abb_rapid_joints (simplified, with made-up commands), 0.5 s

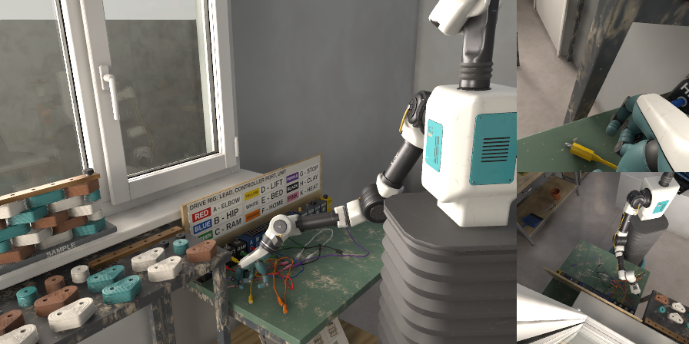R joints 15 17 63 -137 44 165, 522 -208 27, 0 28 -96, 100 0 0, 25, tips 16 19 106, 16 75 108, 7 44 74, -10 41 66, -21 39 60. Torso joints 385. Base. Camera 469 944 783, 1 -95 -30, -100 0 -4
MoveAbsJ [14.5,17.4,63.1,-137.1,44.3,164.6], v10, fine, tool0;
g_MoveTo 25.1;
Set_thumb [16.1,19.2,106.2];
Set_index [16.3,74.7,107.5];
Set_middle [6.6,43.9,74.1];
Set_ring [-9.9,40.5,66.1];
Set_little [-21.5,38.8,59.7];
Set_torso [385.1];
Set_base [0.0,0.0,0.0];

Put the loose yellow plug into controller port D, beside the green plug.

MoveAbsJ [15.5,15.6,59.1,-136.5,41.9,161.3], v40, fine, tool0;
g_MoveTo 18.7;
Set_thumb [17.1,23.2,106.2];
Set_index [17.6,68.6,107.6];
Set_middle [6.6,43.9,74.2];
Set_ring [-9.7,40.3,65.4];
Set_little [-21.0,39.0,59.2];
Set_base [0.0,0.1,0.0];
